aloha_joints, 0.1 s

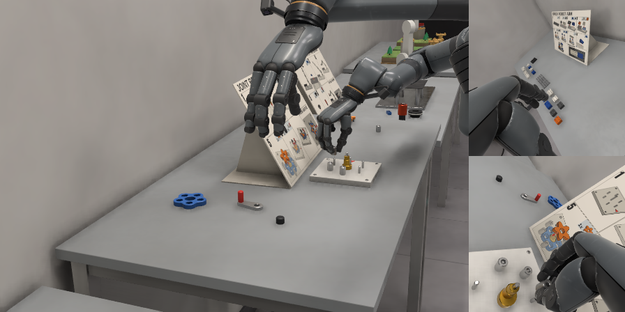R joints 47 58 -66 137 37 -62 49, 444 -2 890, 1 4 -100, 73 68 3, 7, tips 17 33 123, 24 57 125, 6 56 125, -14 42 56. L joints 63 135 -66 105 83 -78 75, 349 698 1154, 0 0 -100, -15 -99 0, 96, tips 17 13 122, 29 -106 123, 6 -107 125, -18 -107 121. Torso joints 607. Camera 48 1517 1373, 39 -87 -31, -91 -40 -3
[1.094, 2.354, -1.146, 1.834, 1.453, -1.366, 1.302, 1.00, 0.017, 0.013, 0.122, 0.029, -0.106, 0.123, 0.006, -0.107, 0.125, -0.018, -0.107, 0.121, 0.825, 1.005, -1.150, 2.386, 0.646, -1.086, 0.860, 0.07, 0.017, 0.033, 0.123, 0.024, 0.057, 0.125, 0.006, 0.056, 0.125, -0.014, 0.042, 0.056, 0.607]

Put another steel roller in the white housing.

[1.094, 2.354, -1.147, 1.834, 1.452, -1.366, 1.303, 1.00, 0.017, 0.013, 0.122, 0.029, -0.106, 0.123, 0.006, -0.107, 0.125, -0.018, -0.107, 0.121, 0.807, 1.024, -1.148, 2.388, 0.639, -1.070, 0.855, 0.00, 0.018, 0.045, 0.119, 0.023, 0.051, 0.123, 0.006, 0.051, 0.122, -0.013, 0.042, 0.057, 0.607]
